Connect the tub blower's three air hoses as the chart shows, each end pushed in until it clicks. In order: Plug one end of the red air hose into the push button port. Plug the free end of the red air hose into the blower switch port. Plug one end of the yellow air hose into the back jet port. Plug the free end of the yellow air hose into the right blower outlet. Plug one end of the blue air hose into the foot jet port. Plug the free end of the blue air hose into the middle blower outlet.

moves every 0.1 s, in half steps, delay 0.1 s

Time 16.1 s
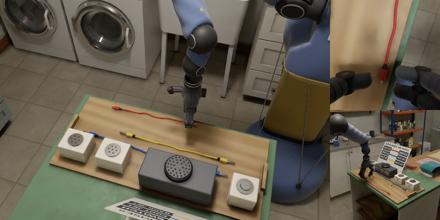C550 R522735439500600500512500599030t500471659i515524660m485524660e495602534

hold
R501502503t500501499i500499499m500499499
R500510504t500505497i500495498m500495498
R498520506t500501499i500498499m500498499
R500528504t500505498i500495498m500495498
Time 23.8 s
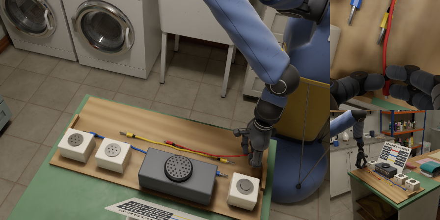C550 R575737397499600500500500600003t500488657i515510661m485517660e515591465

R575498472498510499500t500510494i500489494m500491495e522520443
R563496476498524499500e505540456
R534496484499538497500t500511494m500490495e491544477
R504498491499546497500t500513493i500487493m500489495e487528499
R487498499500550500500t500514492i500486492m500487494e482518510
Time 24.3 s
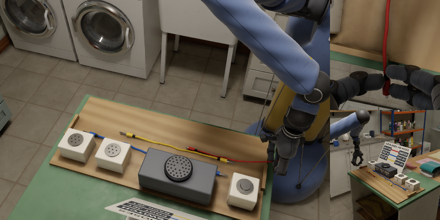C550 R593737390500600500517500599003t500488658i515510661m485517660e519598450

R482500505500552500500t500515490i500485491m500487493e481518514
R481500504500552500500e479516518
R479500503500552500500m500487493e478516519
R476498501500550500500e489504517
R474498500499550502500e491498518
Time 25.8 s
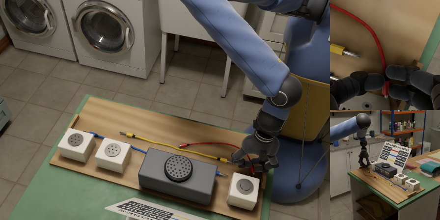C550 R570737387500600500600500492002t500488658i515510661m485516659e508604463

R496498500500514500500t500514491i500486492m500488494e492514505
R502498501t500510494i500489494m500491496
R503496499499500502500
Rt500511494
hold
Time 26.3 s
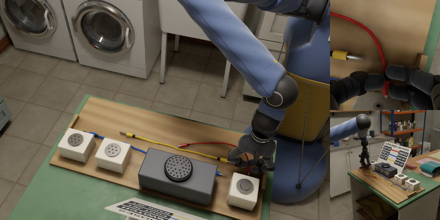C550 R568737386500600500598500480003t500488658i515510661m485516660e507606464

hold
hold
R503496502
R502496504
hold
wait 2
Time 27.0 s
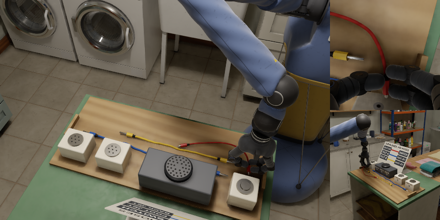C550 R568737387500600500598500480003t500488658i515510661m485516660e507606464

R500498500500504500500
R498498499497512501500
R496496495497514501500
R495496492497510501500
R497496491497508501500
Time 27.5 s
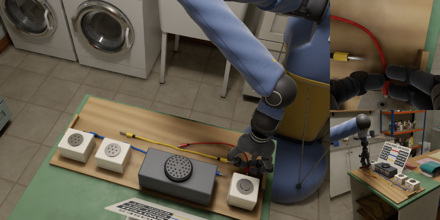C550 R567737386499600498596500472003t500488658i515510661m485516660e507606465

R498498492497508501500
R498498492499506502500
R498498492499504502500
R498500492
R497502493
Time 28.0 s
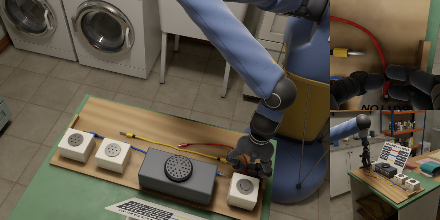C550 R566737383499600497594500467003t500488658i515510661m485516660e507606464

R499502494
R502502494
R500500493t500512492i500487492m500490495
R500498493t500514491i500486492m500489495
R500496493t500515490i500484491m500487494
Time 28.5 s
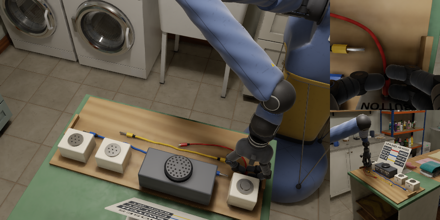C550 R565738382499600497594500467003t500488658i515510661m485516659e507607463

R500496493
R500496493
R499496490t500516490
hold
R498498489
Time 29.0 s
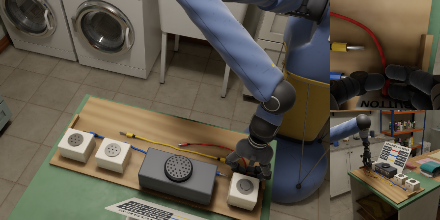C550 R565738381499600497595500467002t500488658i515510661m485516659e508606462

R498496489
R503498502500500500500
hold
R502498504
hold
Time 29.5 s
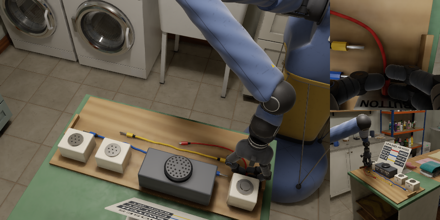C550 R565738380499600496595500468002t500488659i515510661m485515659e508606463

hold
hold
hold
hold
hold
R503498502
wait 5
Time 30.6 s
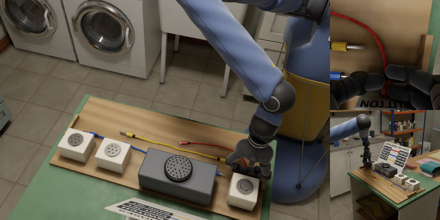C550 R565738381499600497595500468002t500488659i515510661m485515659e508606463

hold
hold
hold
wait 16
Rt500515490i500486491m500488494
Rt500507494i500494494m500494496
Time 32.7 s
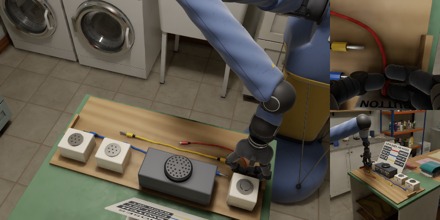C550 R565738381499600497595500468002t500488659i515509661m485515659e508606463

Rt500495500i500506498m500502500
Rt500489502i500512499m500506501
Rt500488502i500512500m500507501
Rt500492500m500506501
Rt500497499i500503500m500504501
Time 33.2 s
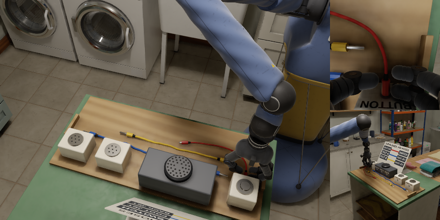C550 R565738381499600497595500468021t500478660i515520660m485521660e508606463

Rt500500499m500503501
hold
Rt500501500m500501500
Rm500499500
R503498502502496501500m500498499
R505500503503490499500
R505502503503488499500
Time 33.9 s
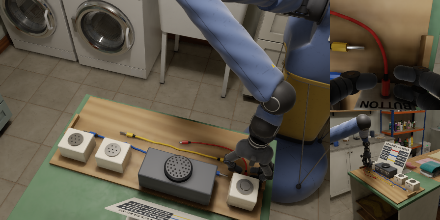C550 R565738381499600497595501469023t500477659i515522660m485523660e508606462

R503502502503488499500m500499500
R503502499503490499500
R503500499503492499500
hold
hold
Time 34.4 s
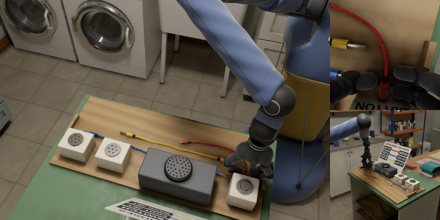C550 R566739381500600500598500479022t500477659i515522660m485522660e509606460

Rt500502500i500498500m500498500
Rt500505500i500495500m500495500
hold
Rt500504500i500495500m500495500
Rt500503500i500495500m500495500
Rt500503500i500495500m500495500
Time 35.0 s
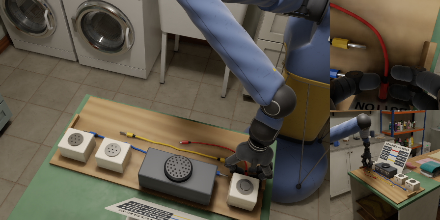C550 R566739381500600500598500479013t500482659i515517660m485517660e509606460

Rt500498500i500495500m500495500
Ri500495500m500500499
Ri500495500m500501499
Ri500495500
Ri500495500
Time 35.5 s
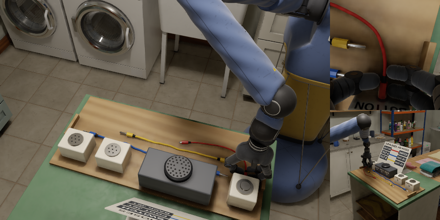C550 R566739381500600500598500479010t500481659i515511660m485514660e509606460

Ri500494499
Ri500494499
Rt500506497i500496497m500497499
Rt500513493i500491494m500492496
Rt500518490i500487491m500487493
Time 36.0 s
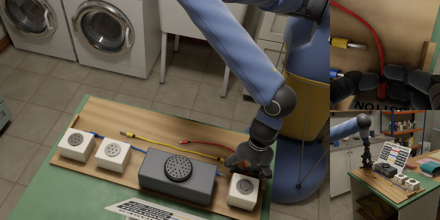C550 R566739381500600500598500479008t500481659i515507661m485515660e509606460

Ri500486492
Rt500516491m500488494
hold
hold
hold
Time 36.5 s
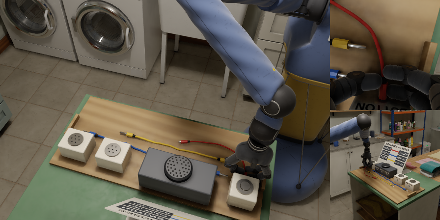C550 R566739381500600500598500479003t500484658i515506660m485513659e509606461

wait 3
R503498499
R501498498
hold
R500496496
hold
R502498494
R500498493
hold
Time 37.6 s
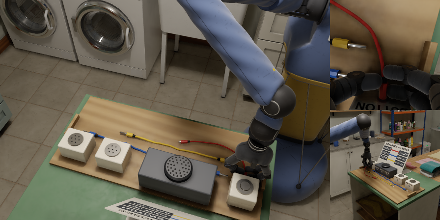C550 R566739381500600500598500479003t500484658i515506660m485513659e509606460

R499496490
R500496493
R503496499
R503496502500500500500
hold
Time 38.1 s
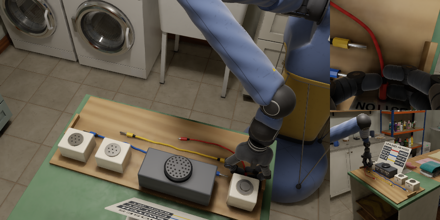C550 R566739381500600500598500479003t500484658i515506660m485513659e509606460

hold
R504496505499500502500
hold
R504498505500500500500
R504498505
hold
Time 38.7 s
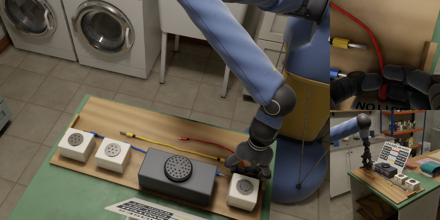C550 R566739381499600499598500479003t500484658i515506660m485513659e509605461

hold
hold
hold
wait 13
R501498498
R500498496
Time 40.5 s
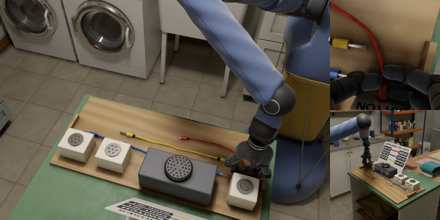C550 R566739381500600499598500479002t500485658i515506660m485513659e509606461

R500496493
R500496493
R500498493
R500498493
R500496493
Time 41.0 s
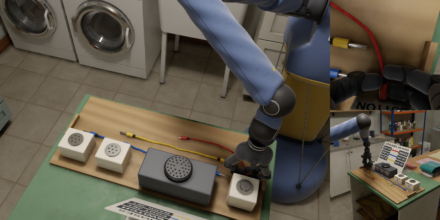C550 R565739381499600499598500479003t500485658i515506660m485513659e509606461

R500496493
R501496491
R500496493
R502496497
R503496499
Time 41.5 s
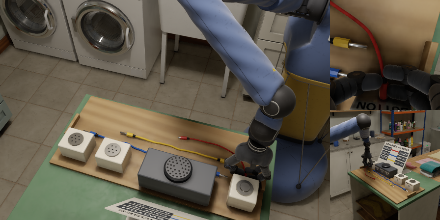C550 R565739380499600499598500479003t500485658i515506660m485513659e509605460

R503496502
hold
R503496502
R505496503
R504498505
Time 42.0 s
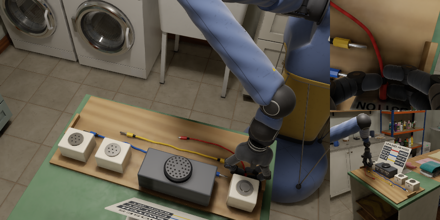C550 R565739380499600499598500479002t500485658i515506660m485513659e509605461

R504498505
hold
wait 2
R503498502497498501500
hold
R502498501500500500500
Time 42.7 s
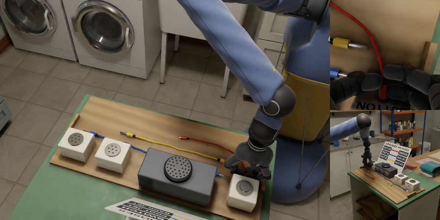C550 R565739380499600499598500479002t500485658i515506660m485513659e509605461

R501498498
R501498498
R500498496
hold
R500496493
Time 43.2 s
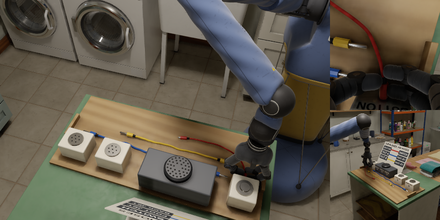C550 R565739380500600499598500479003t500485658i515506660m485513659e509605461

R498496492
R499496490
R499496487
hold
R500496488
